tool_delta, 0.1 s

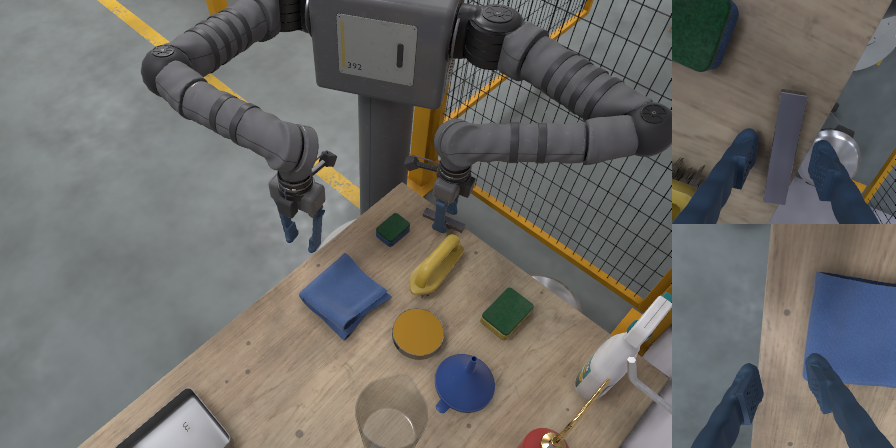R -112 958 639, -1 100 -9, 87 -3 -50, 38. L 203 1067 761, 0 100 0, 51 0 86, 44. Camera 1086, -4 82 57, 100 5 0

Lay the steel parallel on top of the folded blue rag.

R482450484502505495500 L500500503500500500460
